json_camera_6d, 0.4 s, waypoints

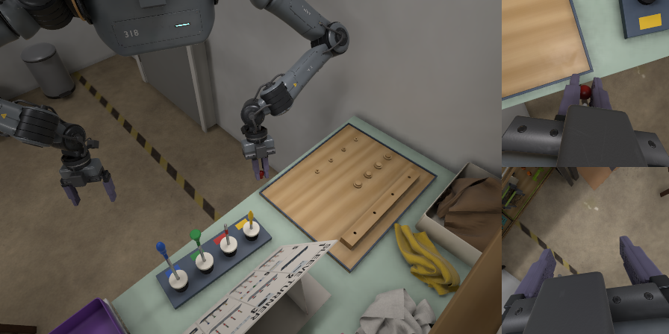R -457 91 929, 5 81 59, -99 11 -6, 94. L 35 24 1027, 13 89 44, -96 21 -15, 18. Base. Camera 1632, -2 -64 -77
{"right": {"position": [-0.457, 0.091, 0.929], "rotation": [0.115, 0.578, -0.808, -0.992, 0.110, -0.062], "gripper": 0.094}, "left": {"position": [0.035, 0.024, 1.027], "rotation": [0.229, 0.404, -0.886, -0.965, 0.215, -0.151], "gripper": 0.018}, "base": [0.000, 0.000, 0.000]}

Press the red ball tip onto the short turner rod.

{"right": {"position": [-0.457, 0.091, 0.929], "rotation": [0.115, 0.577, -0.808, -0.992, 0.110, -0.062], "gripper": 0.094}, "left": {"position": [-0.005, 0.002, 1.030], "rotation": [0.300, 0.385, -0.873, -0.940, 0.275, -0.202], "gripper": 0.000}, "base": [0.000, 0.000, 0.000]}
